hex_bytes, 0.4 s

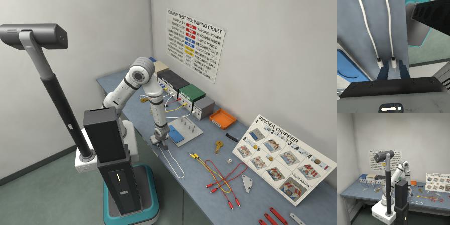R -68 993 769, -17 94 30, -87 0 -48, 28. Base. Camera 1015, 0 68 73, 100 -1 0

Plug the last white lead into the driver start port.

82280285A7FB7FD7F2BFB7FA800800
